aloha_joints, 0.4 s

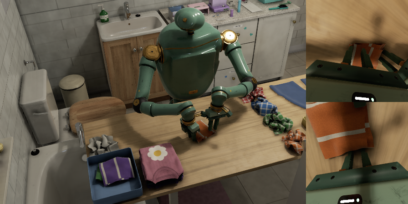R joints 63 30 -52 96 107 -125 -12, 524 -144 14, -1 15 -99, 96 29 4, 24. L joints 70 8 -62 90 95 -121 121, 517 -23 38, 11 -17 -98, 20 -96 19, 25. Torso joints 239. Base. Camera 1690 -587 1243, -77 16 -62, 26 96 -7
[1.216, 0.140, -1.074, 1.576, 1.662, -2.120, 2.119, 0.23, 1.104, 0.515, -0.913, 1.676, 1.863, -2.180, -0.205, 0.22, 0.239, 0.000, 0.000, 0.000]

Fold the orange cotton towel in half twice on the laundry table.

[1.205, 0.143, -1.075, 1.576, 1.648, -2.110, 2.108, 0.23, 1.100, 0.516, -0.913, 1.676, 1.857, -2.179, -0.208, 0.22, 0.239, 0.000, 0.000, 0.000]
